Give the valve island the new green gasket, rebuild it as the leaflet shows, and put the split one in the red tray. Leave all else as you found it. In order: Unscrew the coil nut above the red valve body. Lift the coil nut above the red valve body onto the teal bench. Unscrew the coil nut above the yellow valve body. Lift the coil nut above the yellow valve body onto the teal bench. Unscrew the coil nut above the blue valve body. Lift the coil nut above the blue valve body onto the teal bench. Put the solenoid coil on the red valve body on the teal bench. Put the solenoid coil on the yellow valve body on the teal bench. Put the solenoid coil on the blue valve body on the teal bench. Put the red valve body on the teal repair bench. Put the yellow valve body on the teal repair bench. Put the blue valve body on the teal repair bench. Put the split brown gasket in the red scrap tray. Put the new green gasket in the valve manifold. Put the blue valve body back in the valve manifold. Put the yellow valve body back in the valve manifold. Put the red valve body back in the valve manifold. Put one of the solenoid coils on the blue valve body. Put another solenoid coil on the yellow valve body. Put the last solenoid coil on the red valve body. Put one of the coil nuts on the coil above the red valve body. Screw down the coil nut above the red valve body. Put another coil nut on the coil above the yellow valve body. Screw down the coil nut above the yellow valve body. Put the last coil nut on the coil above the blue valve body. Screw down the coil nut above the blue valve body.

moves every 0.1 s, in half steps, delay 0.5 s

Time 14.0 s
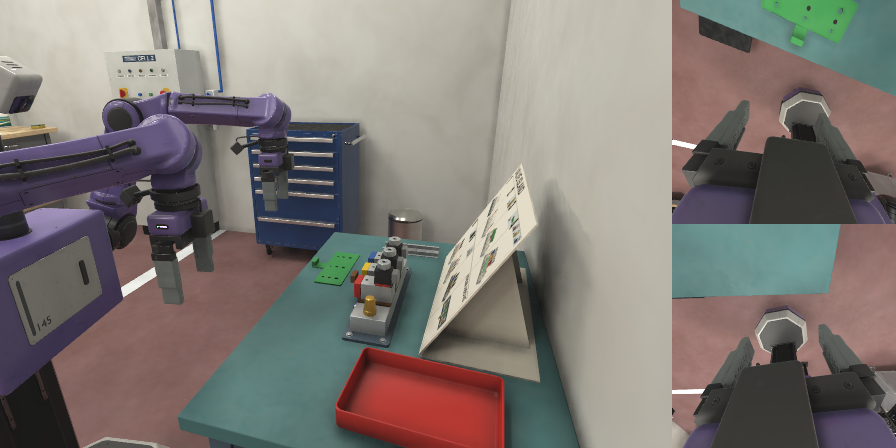C520 R439579396500600501484501401094e372538348 L462577494500600500484500401094e378524499

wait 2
R500496500
R500492500e500492500 Le500492500
R500488500
R500482500e500482500 Le500480500
R500480500e500478500 L500502500e500478500
R500474500e501472498 Le501472498
R500472500e501470498 Le501470498
R500466500e500466500 Le501466498
R500462500e500462500 Le501462498
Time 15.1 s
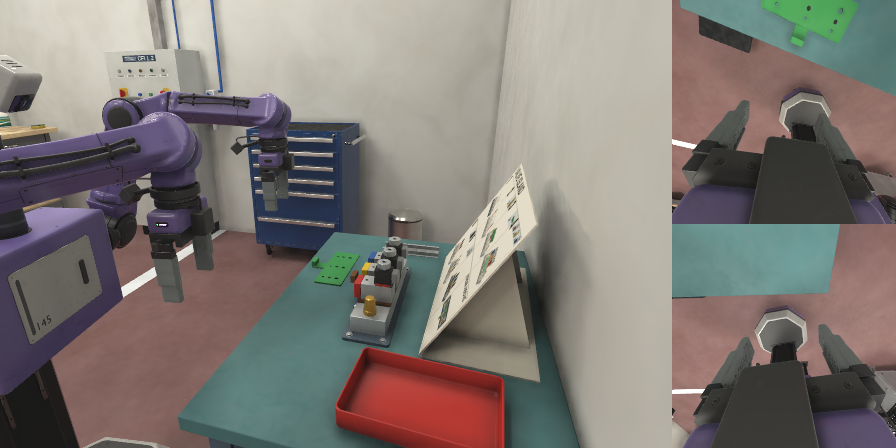C520 R439578396500600501484501401094e372537348 L462577495500600500484500401094e378523499

R499458502e500458500 Le503460499
R497456501e500456500 Le504456497
R498452499e500452500 Le505454498
R500450500e500450500 Le505452498
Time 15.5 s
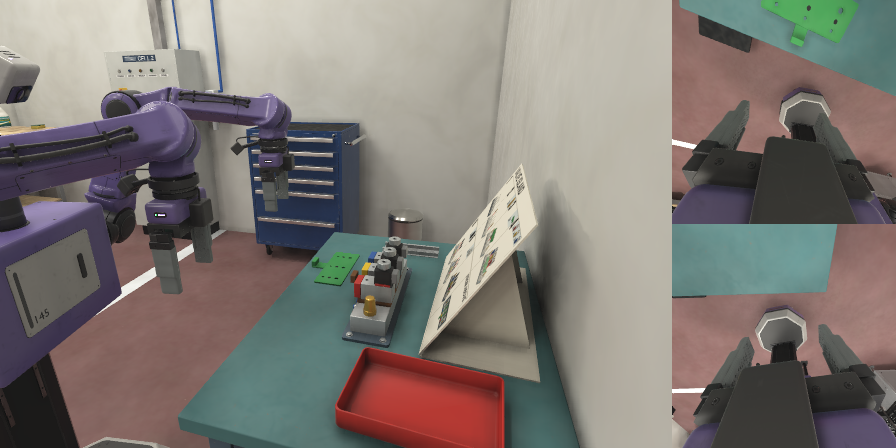C520 R440574396500600501484501401094e372531348 L462578495500600500484500401094e378518498

R500448500e500448500 Le508450498
R500446500e500446500 Le510450499
R500444500e500444500 Le511450497
R500442500e499444502 Le513450498
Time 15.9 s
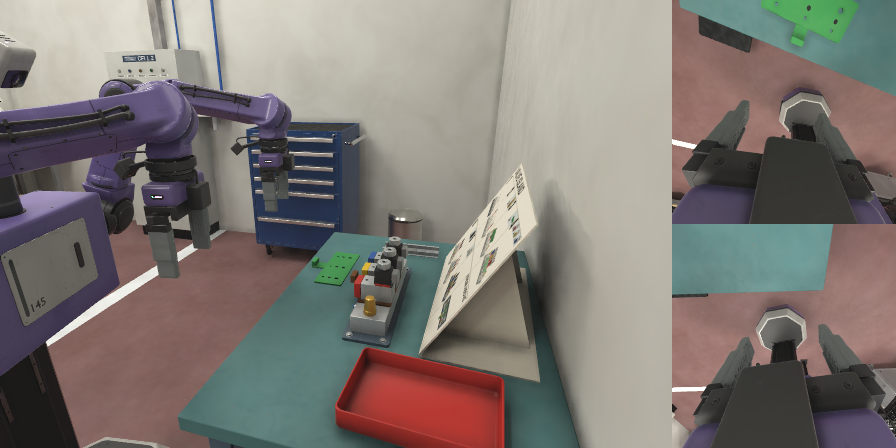C520 R439568396500600501484501401094e372526348 L462578495500600500484500401094e379513498

R500440500e499444502 Le513450498
R500438500e499444502 Le514452499
R500438500e499444502 Le514452499
R500438500e499444502 Le517454498
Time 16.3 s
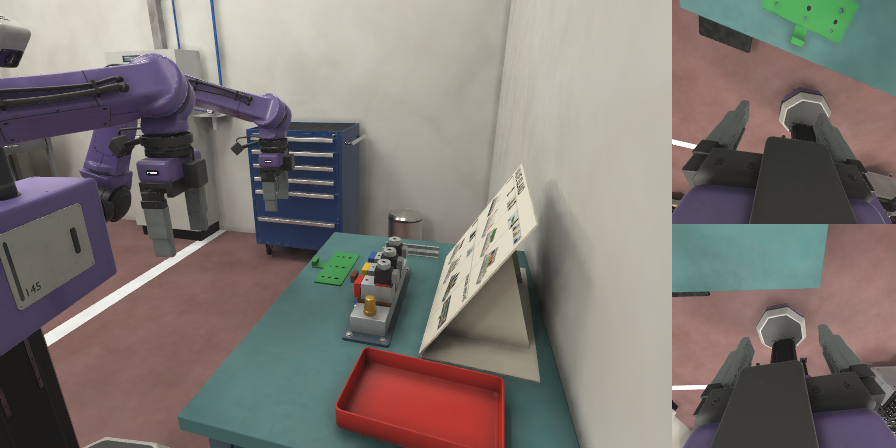C520 R439559396500600501484501401094e372518348 L462578495500600500484500401094e380505498

R500442500e499444502 Le517454498
R500444500e500446500 Le517454498
R500448500e500446500 Le519456499
R500446500e500446500 Le520456497
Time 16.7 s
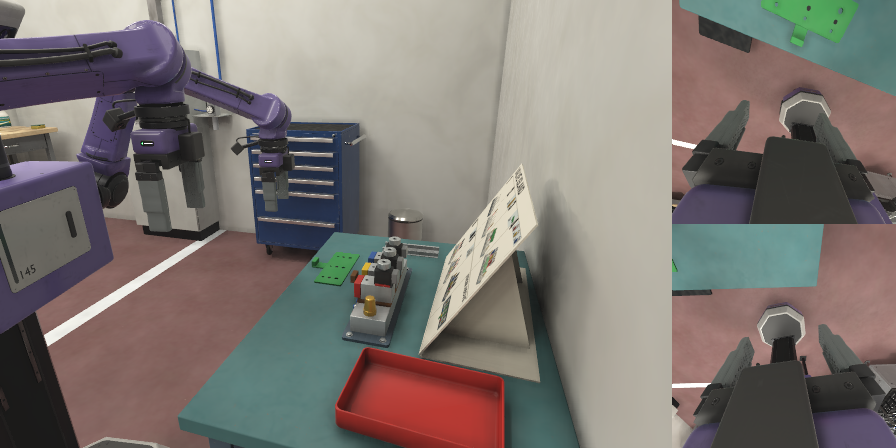C520 R439549396500600501484501401094e371508348 L462578495500600500484500401094e383496498

R500446500e500446500 Le520458497
R500446500e500446500 Le520458497
R498448499e501448498 Le522460498
R498452499e499448497 Le522460498
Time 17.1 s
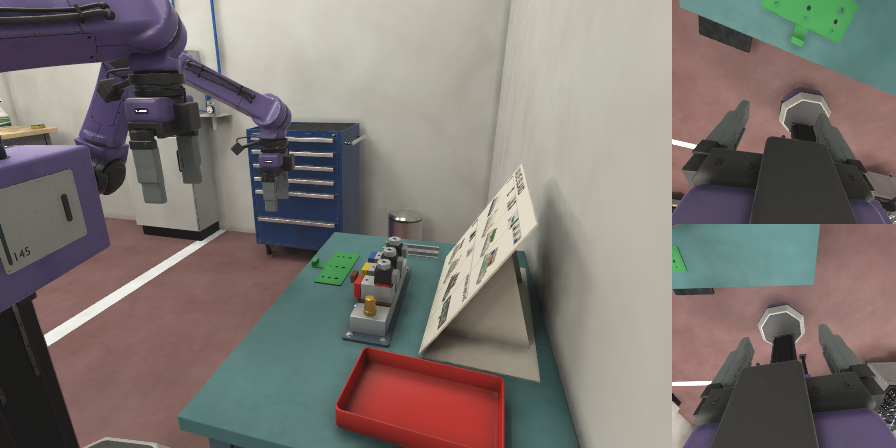C520 R439539396500600501484501401094e371499349 L462578495500600500484500401094e385489497

R500454500e500448496 Le523462499
R500458500e502448497 Le524462498
R500460500e502454497 Le522466498
R500464500e501462498 Le517472498
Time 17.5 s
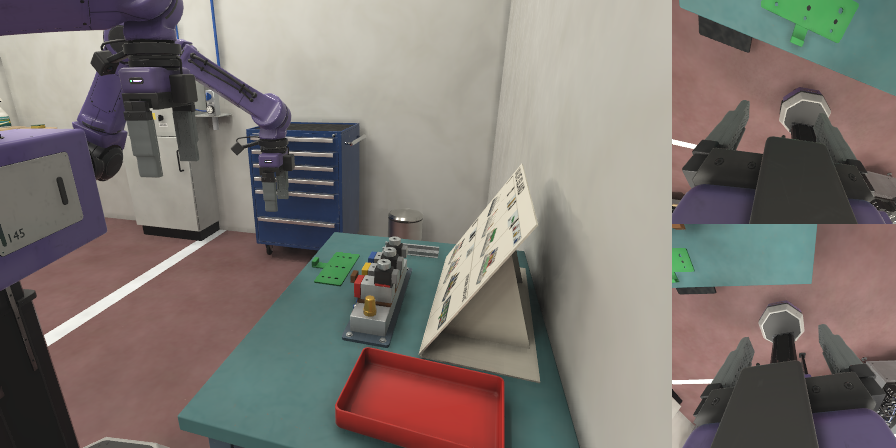C520 R440531396500600501484501401094e371490349 L462578495500600500484500401094e389482497

R500468500e500468500 L498498499e514478499
R500472500e500474500 Le510482499
R499476502e500476500 Le510484499
R499482502
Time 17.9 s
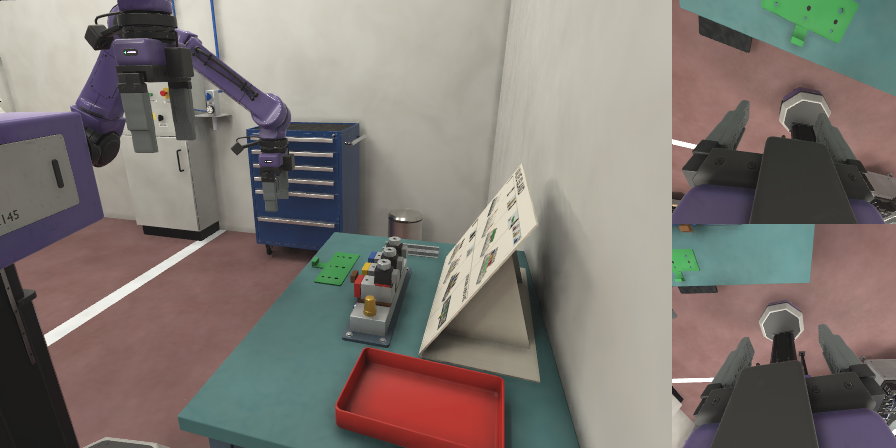C520 R439522396500600501484501401094e372479348 L462578495500600500484500401094e394474496

R500486500e500486500 Le506490501
hold
R500494500
hold
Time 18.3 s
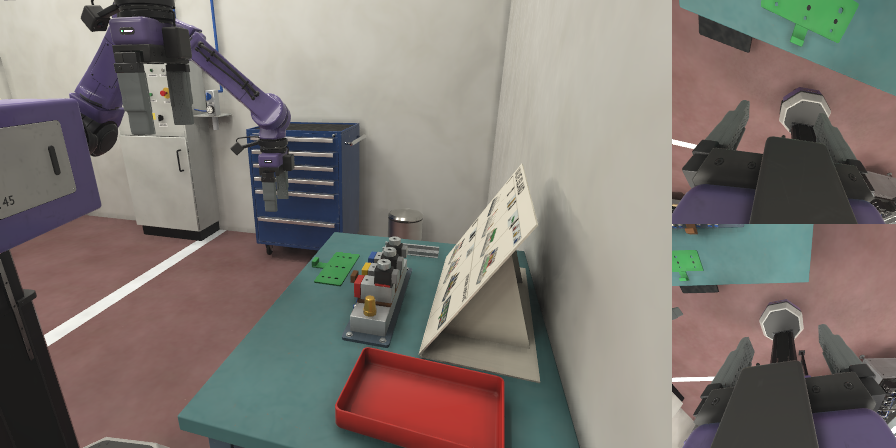C520 R440517396500600501484501401094e372475348 L462578494500600500484500401094e396471496

hold
B502500498
B510500490
B523500476
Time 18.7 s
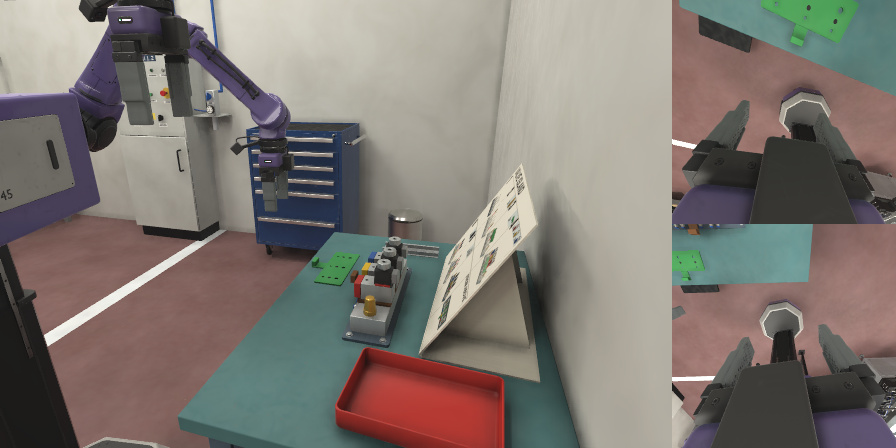C520 R440515396500600501484501401094e372473348 L462578494500600500484500401094e397470496

R506502494 L506502497 B537499462
B549498450
L512504491 B557497443
B560497440
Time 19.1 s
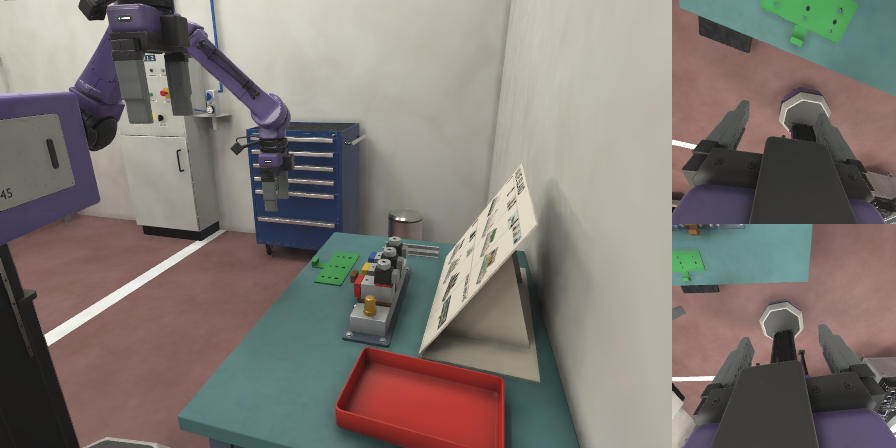C520 R440514395501600501483501401094e372473347 L463577493501600499483500401094e399469495

B559497441
B554497446
B546498454
B534499467
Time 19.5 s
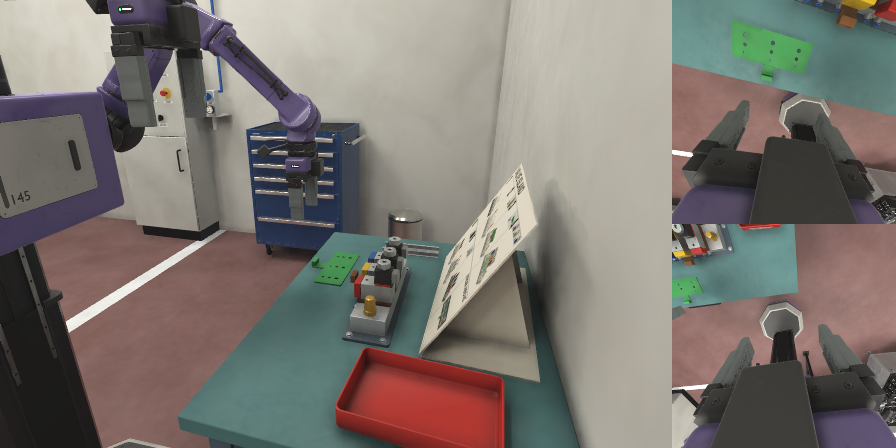C520 R452514375501600501470501405094e378473337 L488578469500600499469499405094e425469481

L495498504 B519499481
R493496508 L493496508
R491494511 L491494511
hold
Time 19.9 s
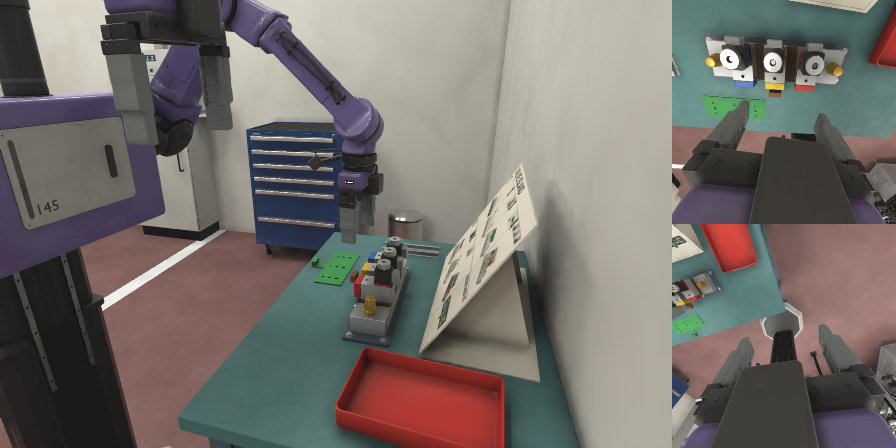C520 R462515352500600501456501410094e382473327 L512578439500600500456500410094e447470463

hold
hold
hold
hold
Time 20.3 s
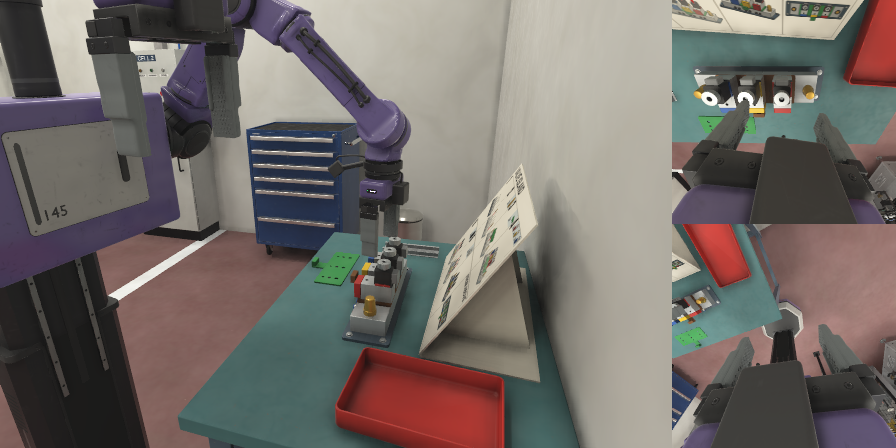C520 R464515344500600501452501412094e383473322 L518578429500600500451500413094e458470453

hold
hold
hold
hold
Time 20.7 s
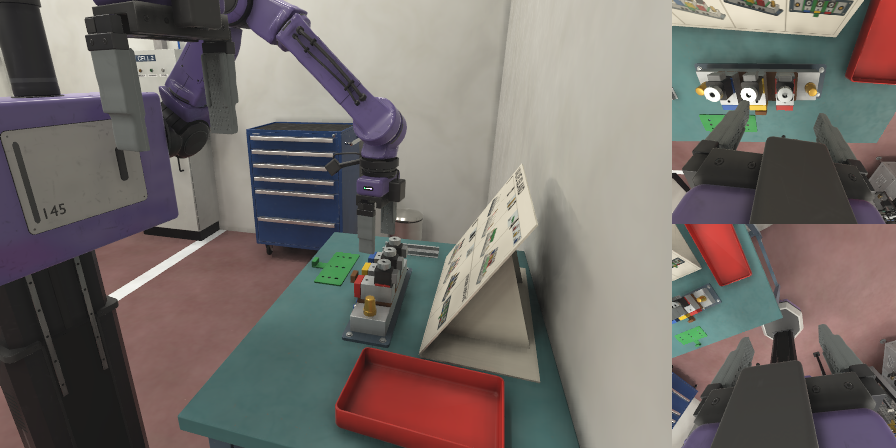C520 R464515345501600501452501412094e384473322 L518578430500600500452500412094e457469454

L506508497500492500460
L509516496500484500460
L513524493500476500460
L514528492500476500486
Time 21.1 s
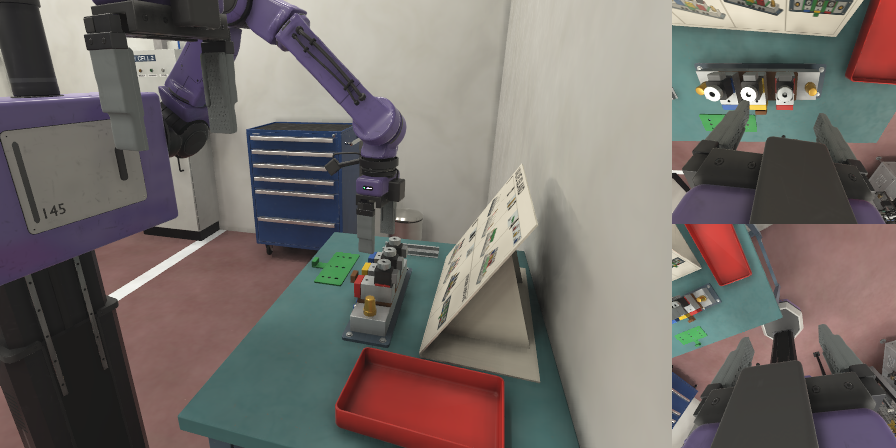C520 R464514345501600501452501412094e384473322 L517577430500600500452500412094e457469454

L514532492500478500500
L510534494500484500500
L504534497
L500532500
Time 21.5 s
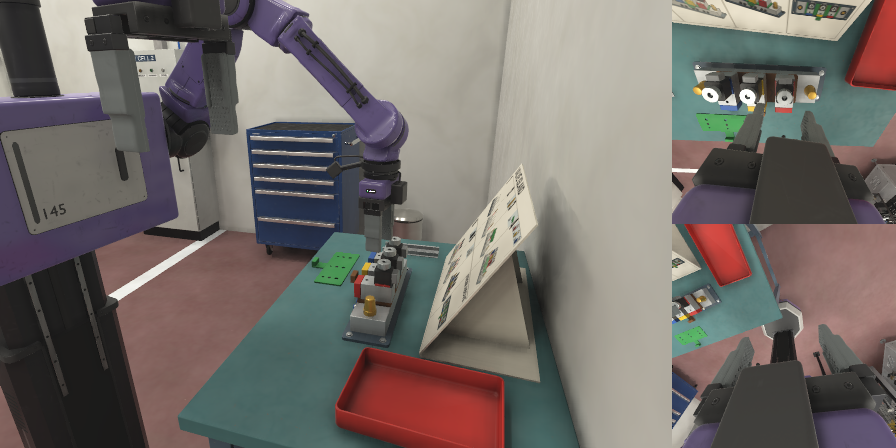C520 R464515345501600501452501412094e384473322 L519579430500600500456500410054e458470453

L500528500
L500524500
hold
hold
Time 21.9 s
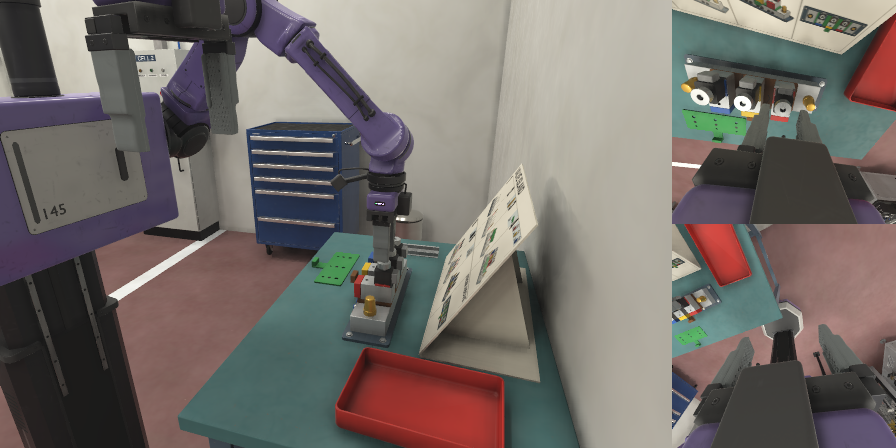C520 R464515345501600501452501412094e384473322 L521584428500600500467500406040e461474449

hold
hold
hold
L501500503
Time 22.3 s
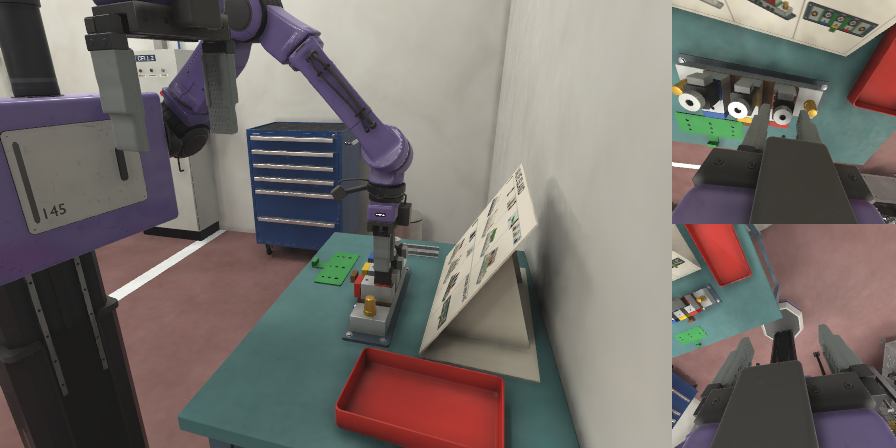C520 R464514345501600501452501412094e384473322 L521589428500600500468500405040e463476448

hold
hold
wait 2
L500498500500500500493
hold
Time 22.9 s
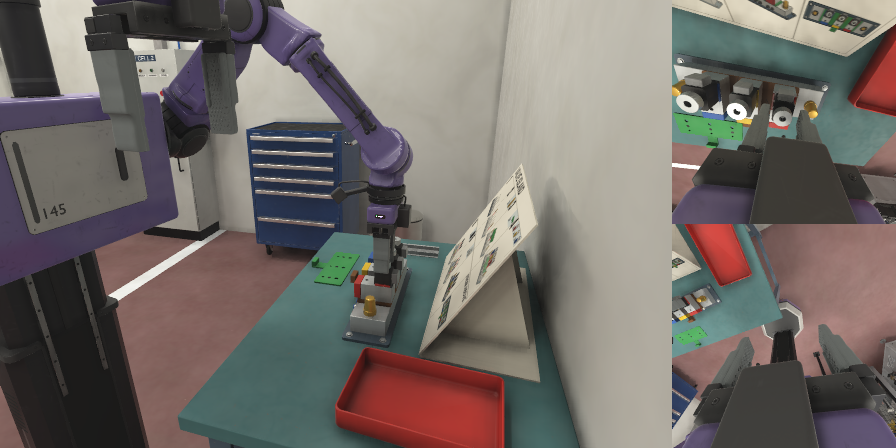C520 R464515345501600501452501412094e384473322 L521590429500600500468500405040e464477448

L500498500500500500493
L500500500
L500500500500500500493
hold
hold
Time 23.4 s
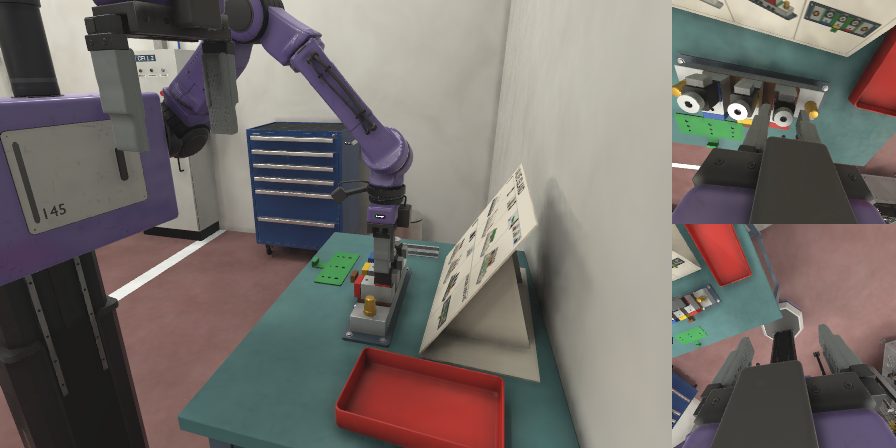C520 R464515345501600501452501412094e384473322 L521590429500600500468500405033e464477448

hold
L500500500500500500493
L500500500500500500504
hold
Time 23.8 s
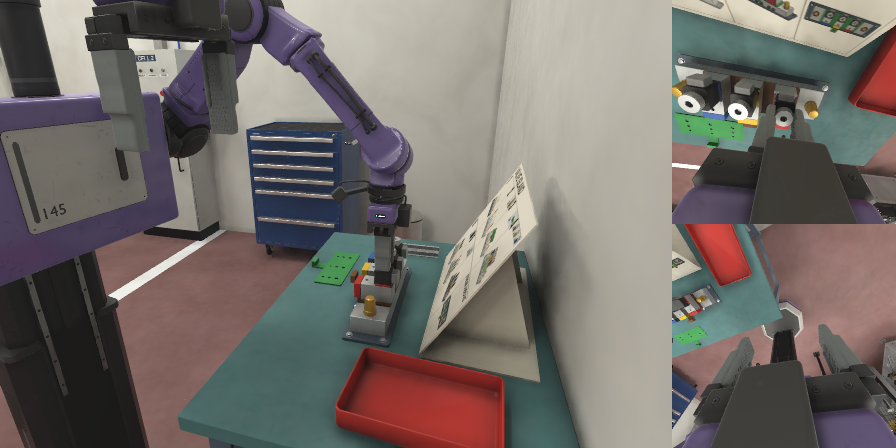C520 R464515345501600501452501412094e384473322 L521589429500600500468500405025e464477448

hold
hold
hold
L500498500
hold
L500494500
hold
hold
hold
L502492501
L502490501
L502488501
L500486500
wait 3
L500490500
L500496500
hold
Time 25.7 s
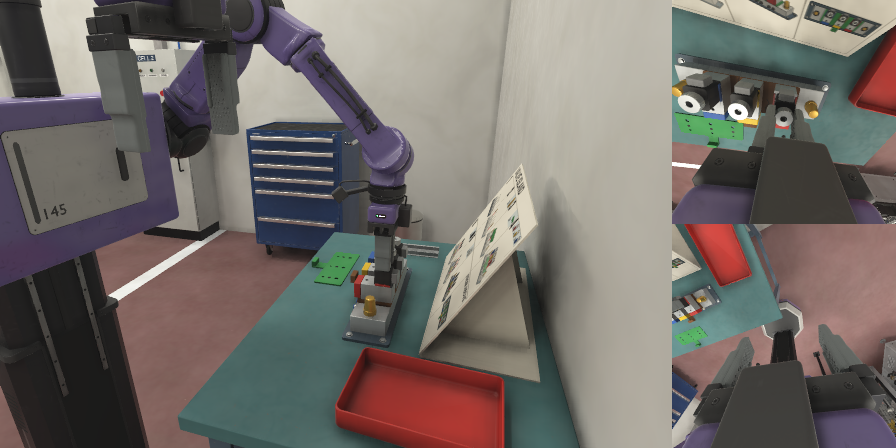C520 R464515345501600501452501412094e384473322 L521589429499600500468500405025e464476449

hold
hold
L500496500501478498500
L500496500501456498500
L500496500501438498500
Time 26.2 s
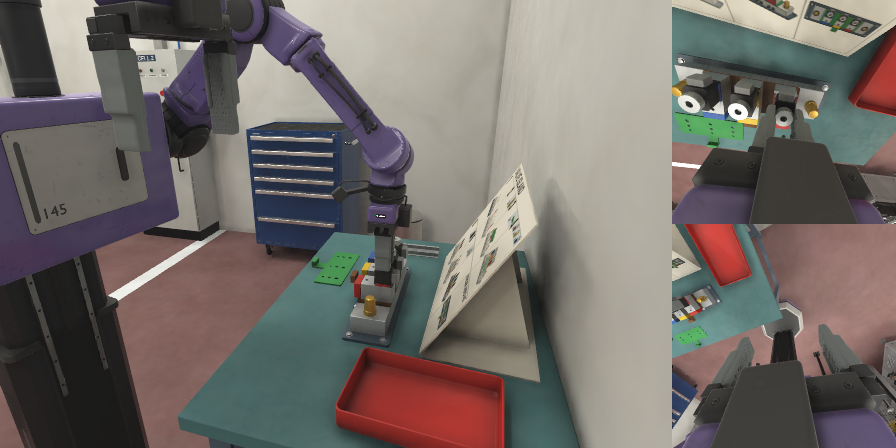C520 R464514345501600501452501412094e384473322 L521589429499600500468500405025e464477449

L500496500501432498500
L500496500500430500500
L500496500500430500500
L500496500500432500500
L500496500501436498500
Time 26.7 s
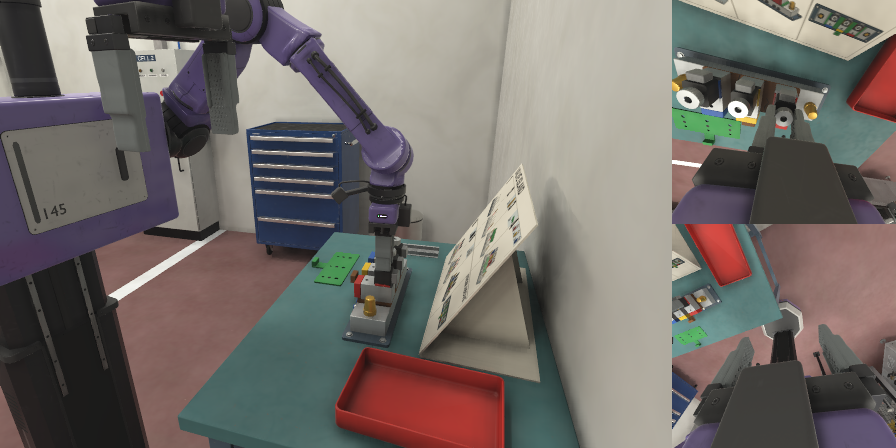C520 R464515345501600501452501412094e384473322 L521589429500600500477500403025e463477447

L500496500501454498500
L500496500501474498500
hold
L500496500500496500500
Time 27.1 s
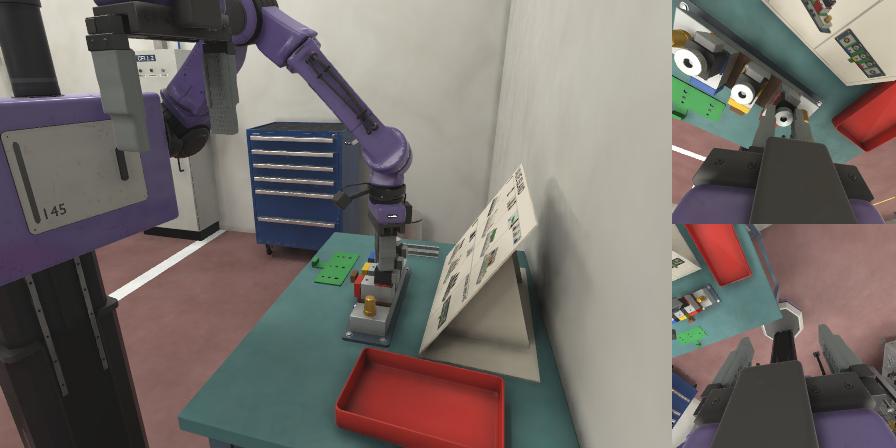C520 R464515345501600501452501412094e384473322 L521589429500600500516500401025e461477443

hold
hold
L500496500500484500500
L500494500500472500500
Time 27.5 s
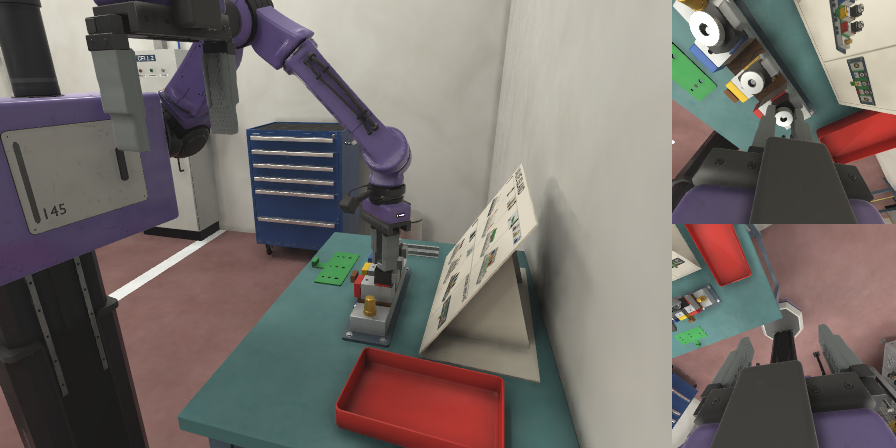C520 R464515345501600501452501412094e384473322 L521589428500600500544500410025e460478440

L500494500500472500500
hold
hold
hold
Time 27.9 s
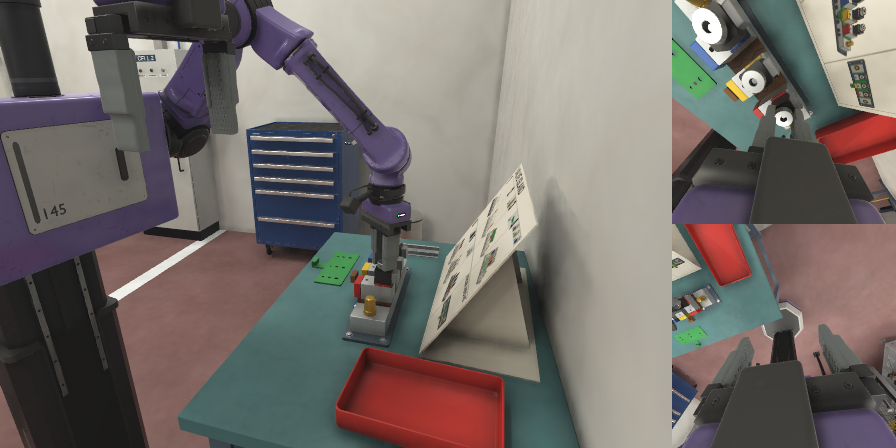C520 R464515345501600501452501412094e384473322 L521589428500600500545500411025e460478440

hold
L500494500500462500500
L500494500500424500500
L500494500500396500500
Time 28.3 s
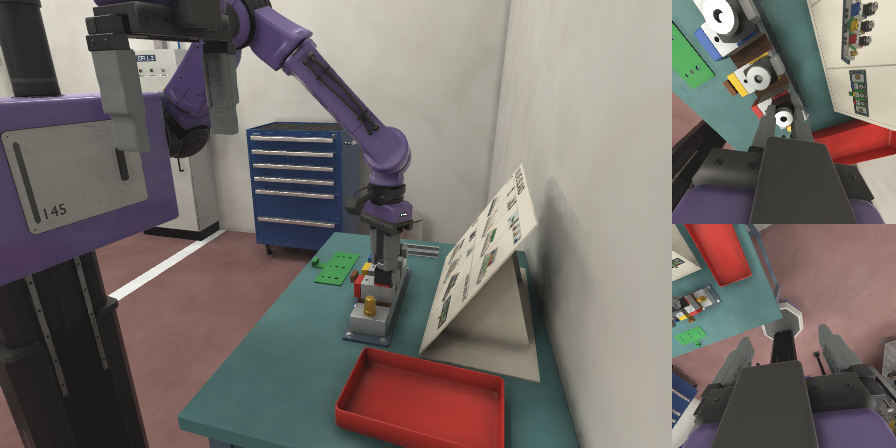C520 R464515345501600501452501412094e384473322 L521589428500600500556500417025e459478439

L500494500501386498500e488506477
L500494500501382498500e492502489
L500494500501382498500e495500493
L500494500500382500500e497500496
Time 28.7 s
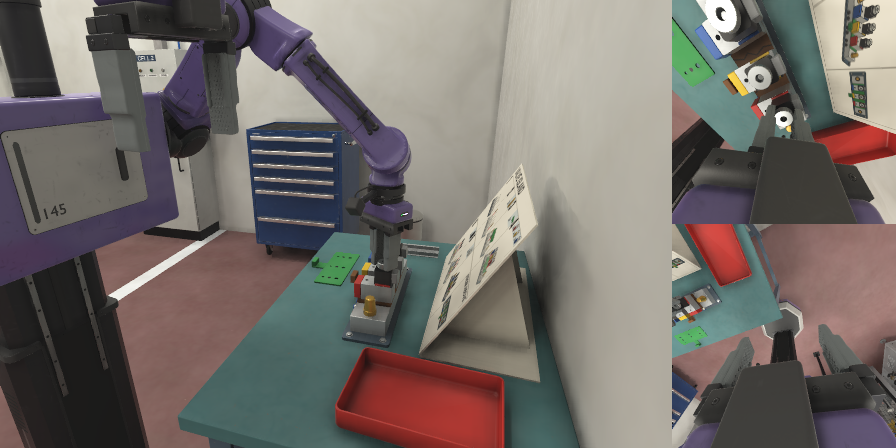C520 R464515345501600501452501412094e384473322 L521589428500600500560500420025e459478438

L500494500500382500500e497498498
L500494500500380500500e496500495
L501494498500386500500
L501494498500418500500
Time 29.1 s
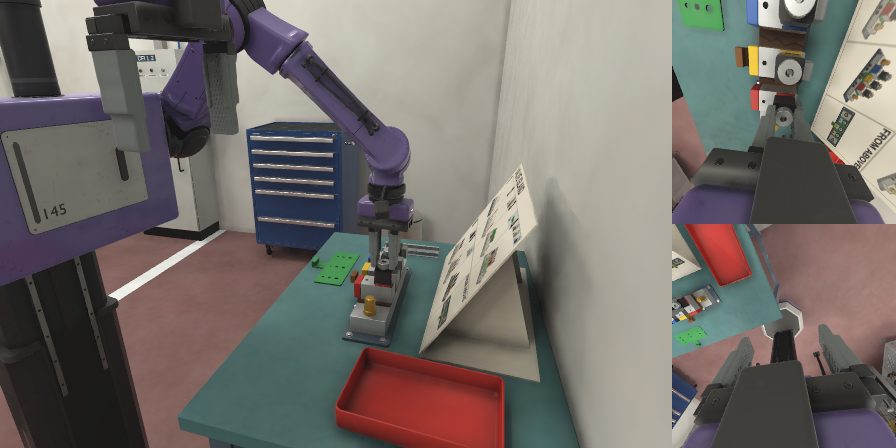C520 R464515345501600501452501412094e384473322 L521589428500600500597500477025e458480434

hold
hold
hold
hold
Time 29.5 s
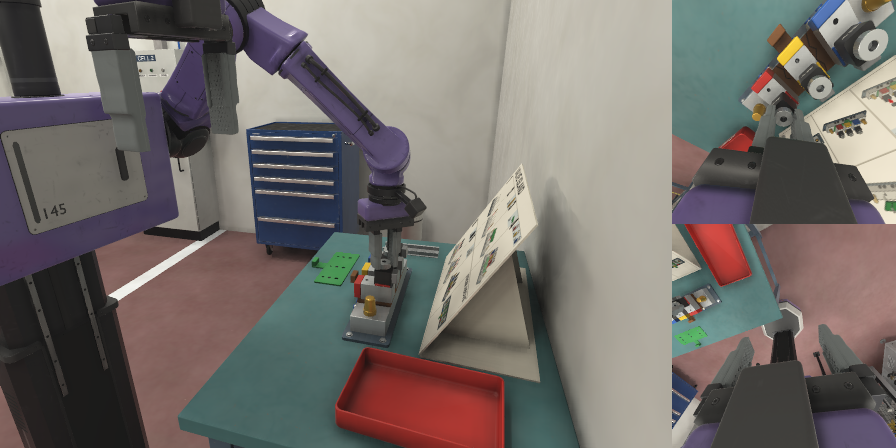C520 R464515345501600501452501412094e384473322 L521589429500600500594500535025e457480434

hold
L501498498
L501500498501500498515
L501500498501500498509
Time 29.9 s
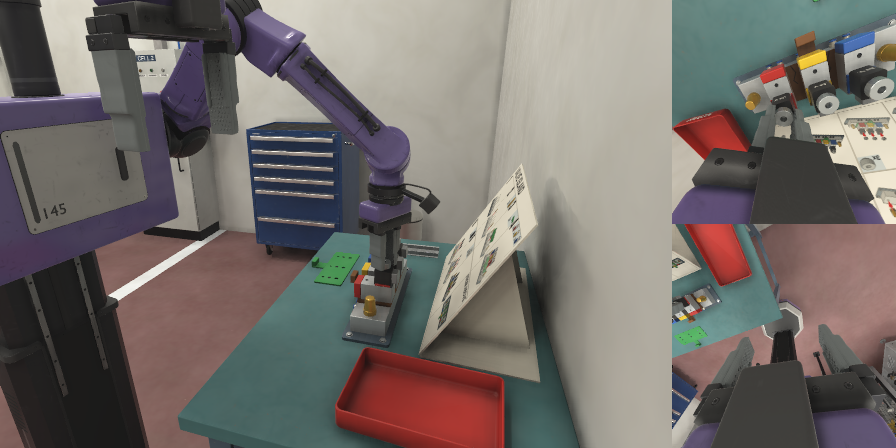C520 R464515345501600501452501412094e384473322 L521589429500600500575500566025e457481432

hold
hold
hold
hold
hold
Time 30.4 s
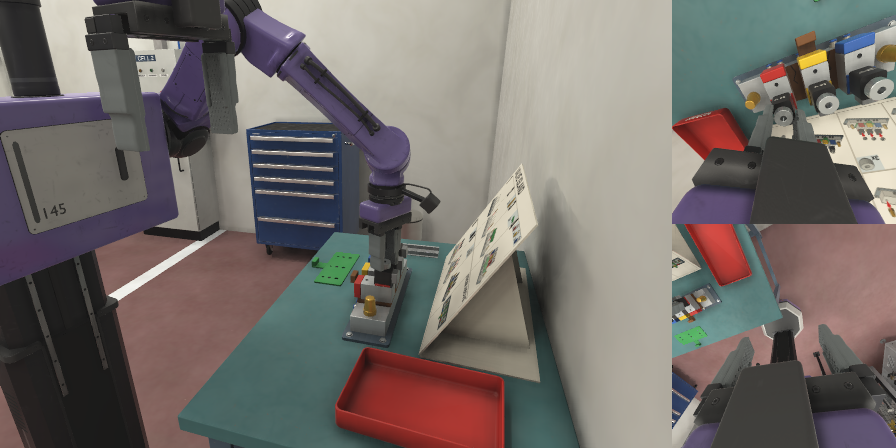C520 R464514345501600501452501412094e384473322 L522589429500600500575500566038e457481432

hold
L500500500500544500500
L499500502500588500500
L499500502499624502500
L499500502499636502500
L500500500500640500500
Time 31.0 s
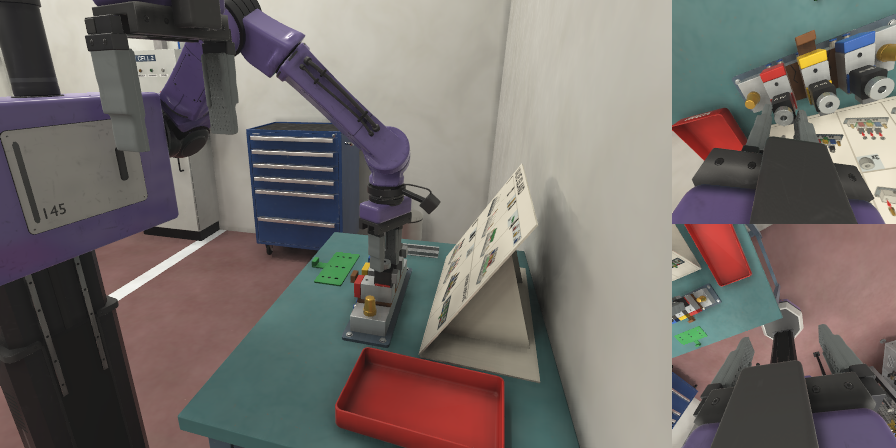C520 R464515345501600501452501412094e384473322 L522589429500600501575499566034e456481431

L500500500500640500500
L501498498500640500500
L500498500500640500500
L500500500500638500500
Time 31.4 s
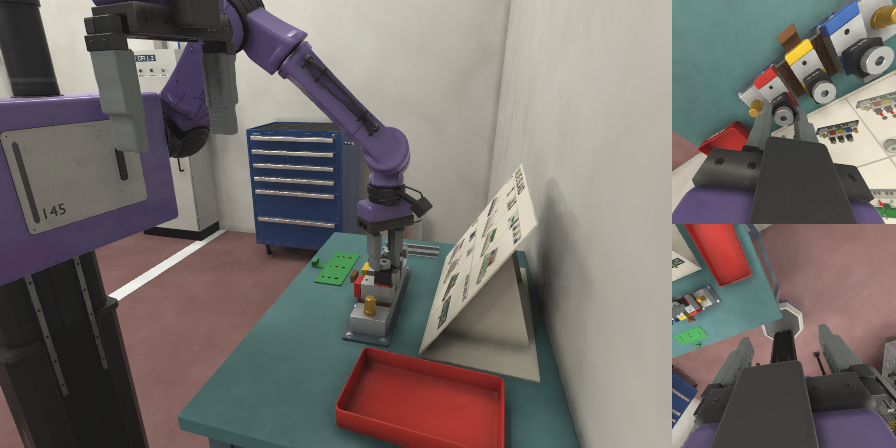C520 R464515345501600501452501412094e384473322 L521589428500600501597500524034e459479437

L500500500500638500500
L500500500500640500500
L500498500500640500500
L500498500500640500500e526508568
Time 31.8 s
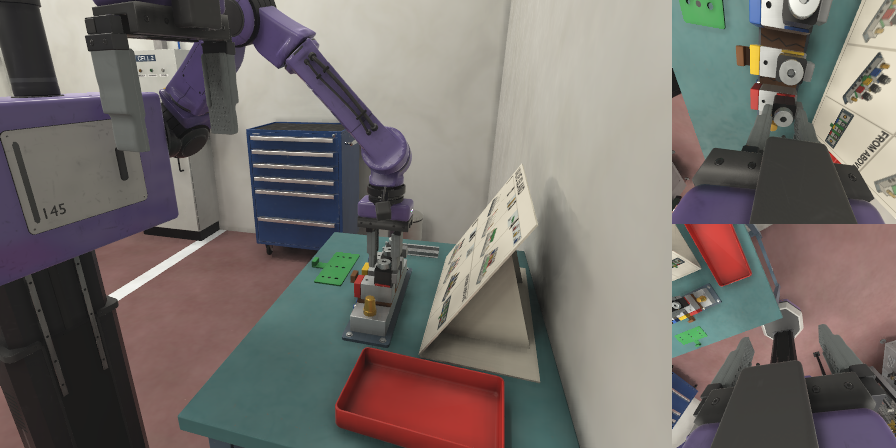C520 R464515345501600501452501412094e384473322 L521589428500600500584500446034e462477445

L499500502500640500500
L499500502500638500500
L500500500500638500500
L500500500500638500500
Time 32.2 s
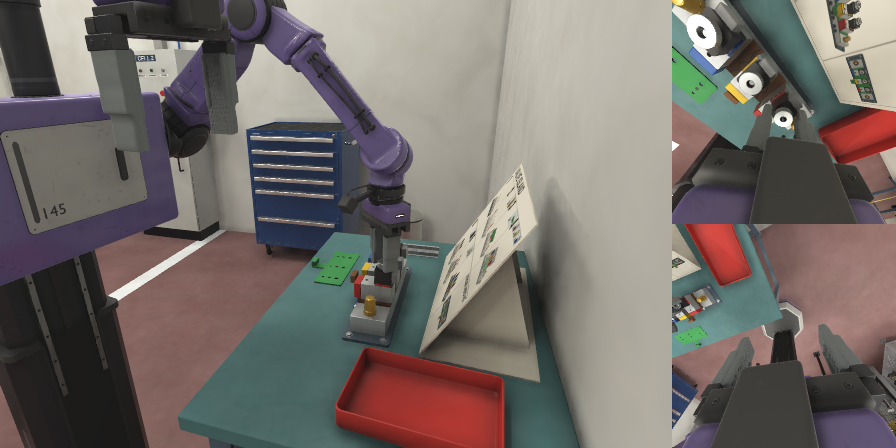C520 R464515345501600501452501412094e384473322 L521589428501600500529500404034e465476452

L500500500500640500500
L500500500500640500500
L500500500500640500500e522534563
L500500500500638500500
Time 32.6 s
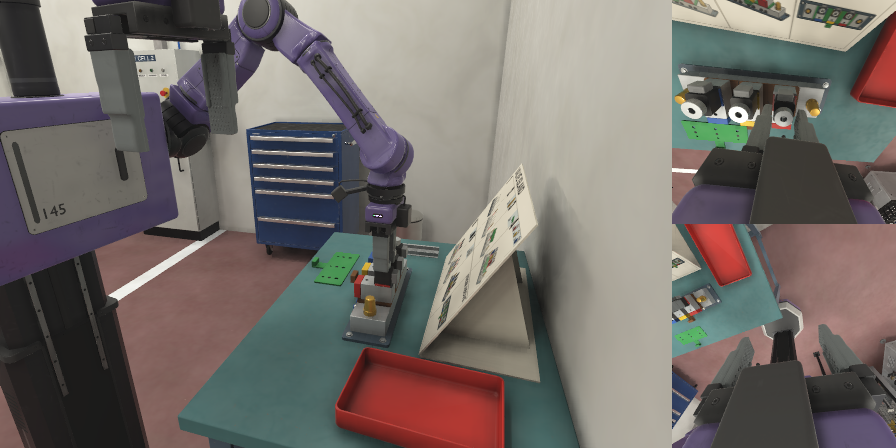C520 R464515345501600501452501412094e384473322 L521589429500600499451500413034e469478463

L500500500500638500500
L502498501500638500500
L502500501500640500500
L500498500500640500500e515544547
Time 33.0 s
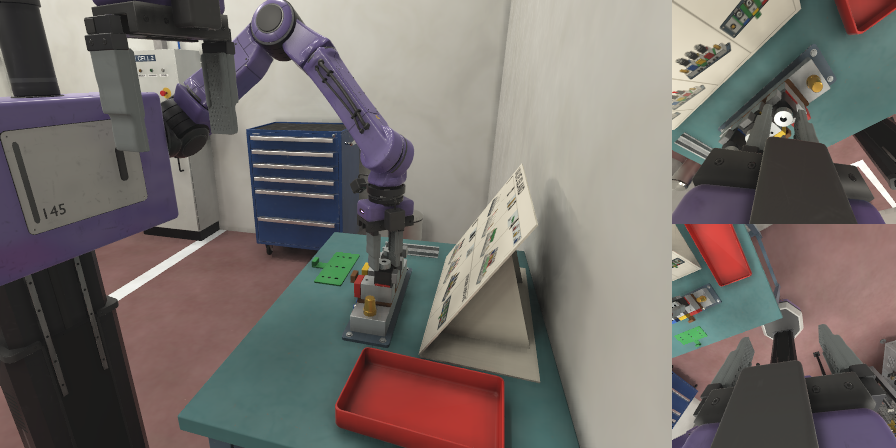C520 R464515345501600501452501412094e384473322 L521589429500600499403500475034e473482473

L500500500500632500500
L500500500498594499500
L500500500498552499500
hold
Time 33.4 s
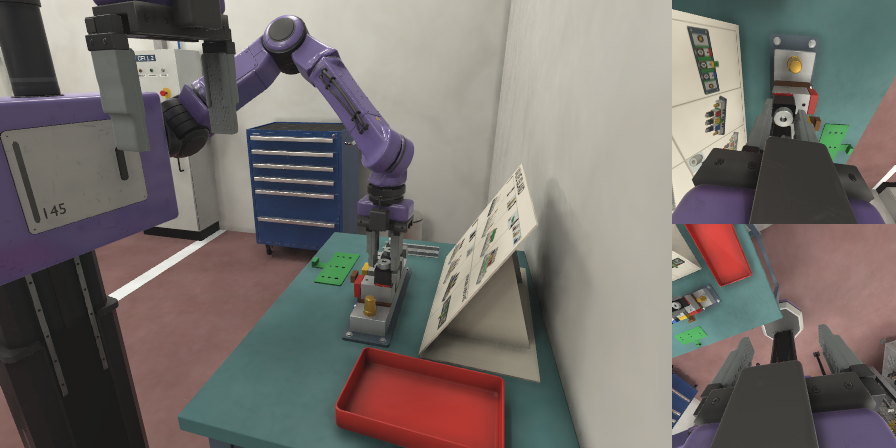C520 R464515345501600501452501412094e384473322 L521589429499600500420499560034e477489484

hold
hold
hold
L500500500500498500493
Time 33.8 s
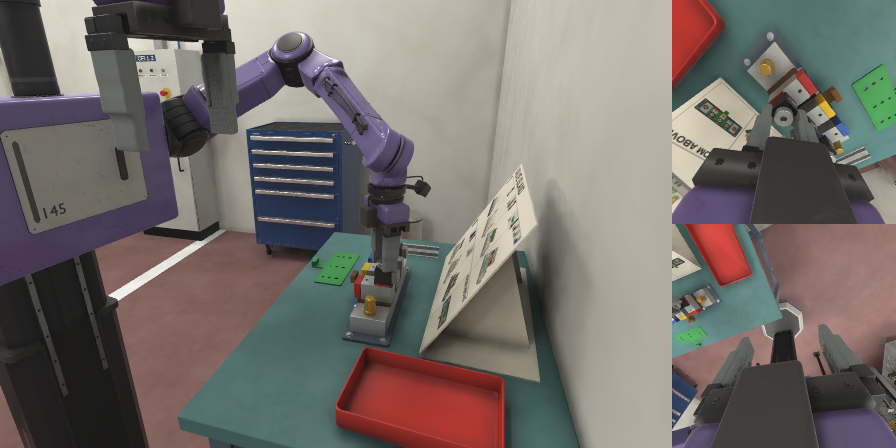C520 R464514345501600501452501412094e384473322 L522589429499600500476500597034e479495490

hold
hold
L500500500500500500493
hold
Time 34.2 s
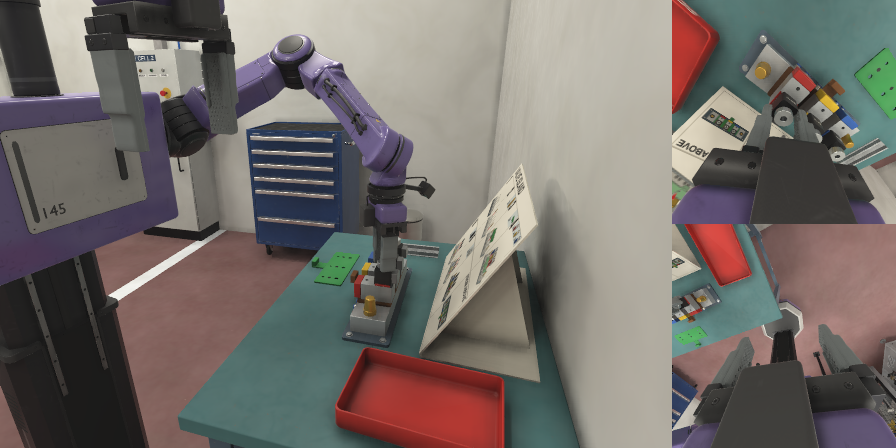C520 R464515345501600501452501412094e384473322 L521589429500600500481500598034e479495490

hold
hold
L500500500500500500493
L500500500500500500504
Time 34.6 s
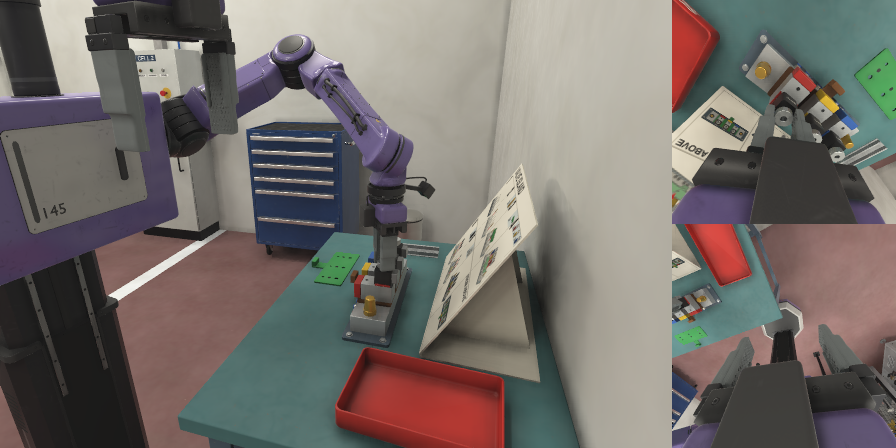C520 R464515345501600501452501412094e384473322 L521589429500600500480500598027e479495490

hold
hold
hold
hold
L500496500500486500500
L499494502500472500500
L499494502500472500500
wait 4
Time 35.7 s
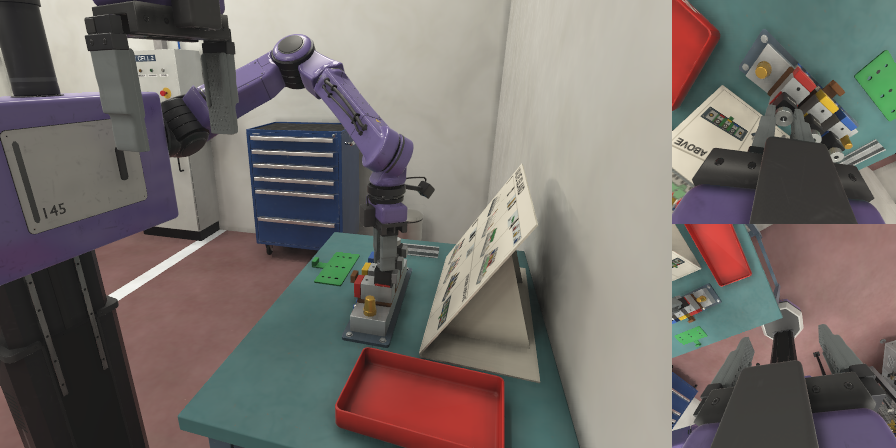C520 R464515345501600501452501412094e384473322 L521589429499600500474500597025e479494489

L500494500500460500500
L498494499500420500500
L500494500500390500500e488466468
L500494500500380500500
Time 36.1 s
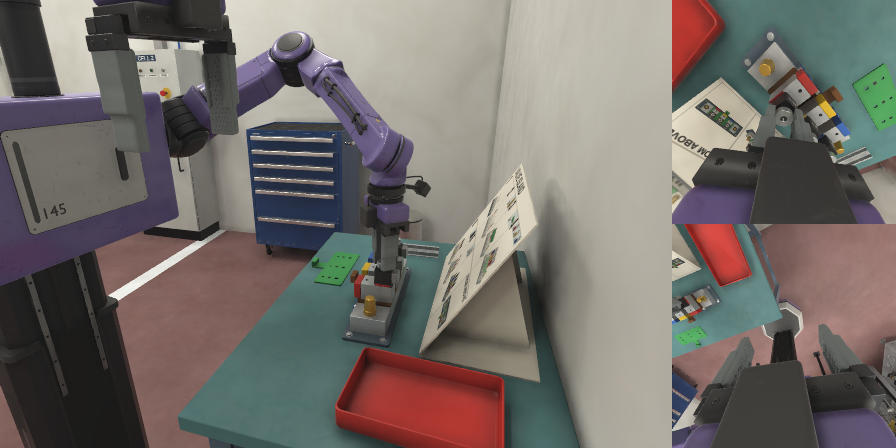C520 R464515345501600501452501412094e384473322 L521589429499600500467500594025e478494489

L500494500502376501500
L500494500502376501500e483464456
L500494500503376499500
L500494500503382499500
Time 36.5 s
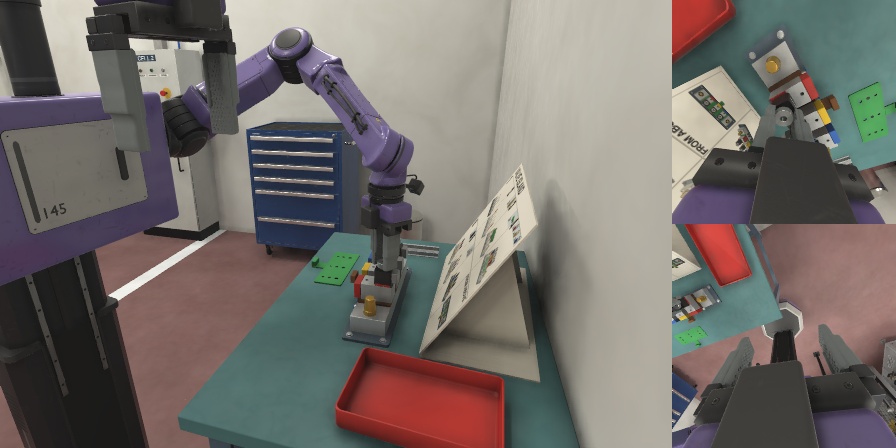C520 R464515345501600501452501412094e384473322 L521589429499600500437500577025e478491486

L500494500501416498500
L500494500500454500500
hold
hold
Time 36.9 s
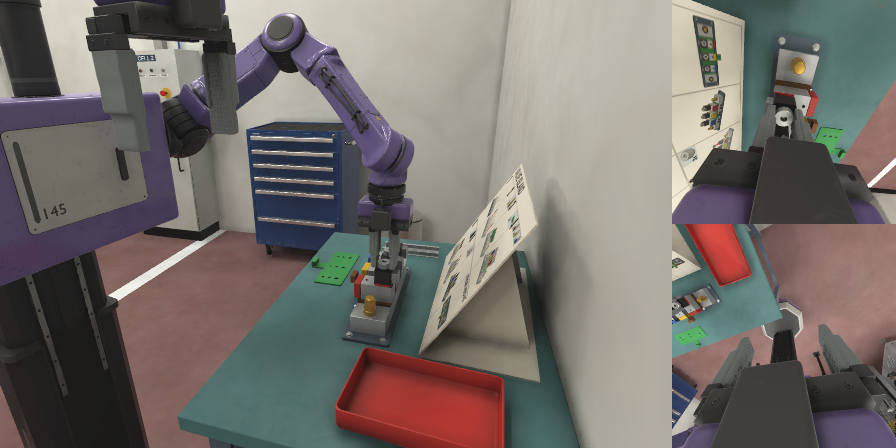C520 R464515345501600501452501412094e384473322 L521589429499600499402499517025e475485479

hold
hold
L500494500500462500500
L500494500500424500500
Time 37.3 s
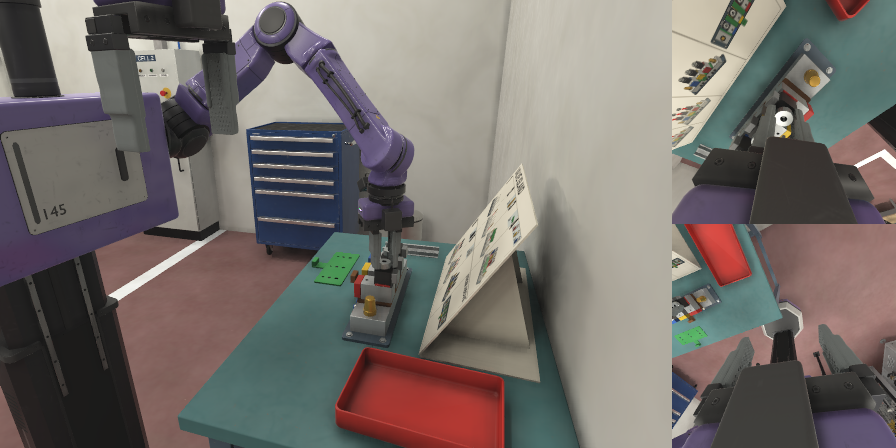C520 R464515345501600501452501412094e384473322 L521589429500600500402499480025e473482474

L500494500500392500500e483478456
L500494500500382500500
L500494500500380500500
L500494500500380500500
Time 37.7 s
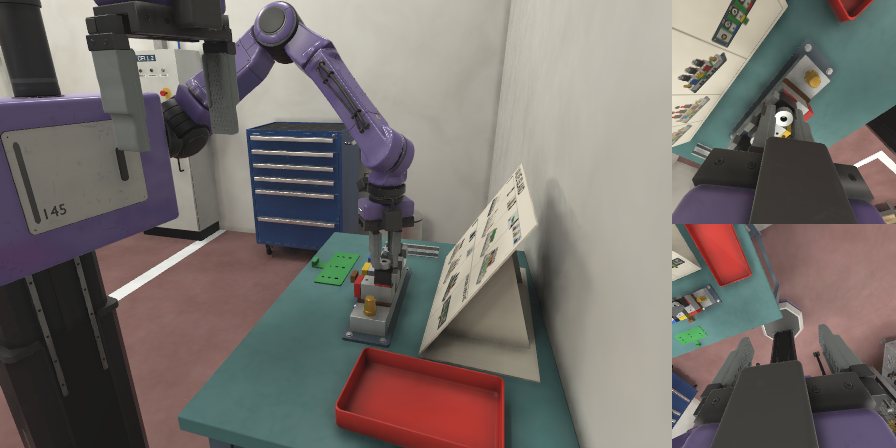C520 R464515345501600501452501412094e384473322 L521589429499600500402499479025e473482474

L500494500503380499500
L500494500503378499500
L500494500503378499500
L500494500501378498500
